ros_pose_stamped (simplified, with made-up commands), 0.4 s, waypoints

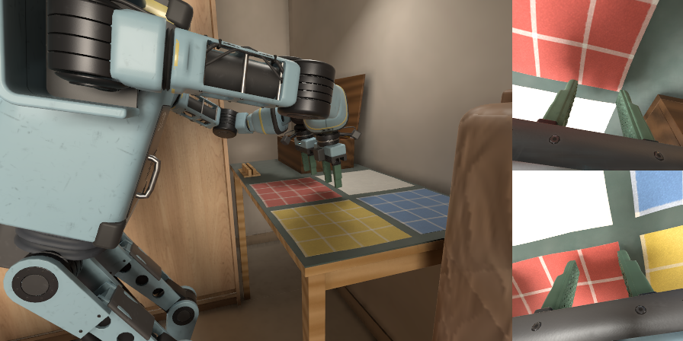R 581 50 823, 13 0 -99, -1 -100 0, 50. L 583 220 822, 14 0 -99, 1 100 0, 50. Base. Camera 165 -676 1073, 22 94 -24, 97 -24 -6
right_pose: {position: {x: 0.5808, y: 0.0504, z: 0.8228}, orientation: {x: 0.998, y: -0.006, z: 0.068, w: 0.002}}
right_gripper: {position: 0.0501}
left_pose: {position: {x: 0.5829, y: 0.2201, z: 0.8218}, orientation: {x: 0.005, y: 0.997, z: 0.000, w: 0.071}}
left_gripper: {position: 0.0501}
base: {forward: 0.0000, left: 0.0000, turn_left: 0.000}

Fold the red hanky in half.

right_pose: {position: {x: 0.5858, y: 0.0534, z: 0.7937}, orientation: {x: 0.998, y: -0.004, z: 0.070, w: 0.001}}
left_pose: {position: {x: 0.5862, y: 0.2186, z: 0.7944}, orientation: {x: 0.005, y: 0.997, z: 0.000, w: 0.072}}
base: {forward: 0.0002, left: 0.0001, turn_left: 0.000}
